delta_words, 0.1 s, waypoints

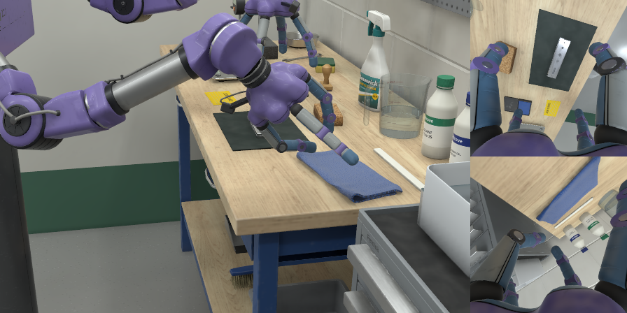R 160 446 1182, 65 72 25, 67 -69 26, 24, tips 0 -22 179, 146 0 157, 0 22 179, -143 0 160. L 94 408 1652, 0 100 0, -34 0 -94, 195, tips 0 110 179, 110 0 179, 0 -110 179, -110 0 179. Camera 1494, 0 38 92, 100 -1 0

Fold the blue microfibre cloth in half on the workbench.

done
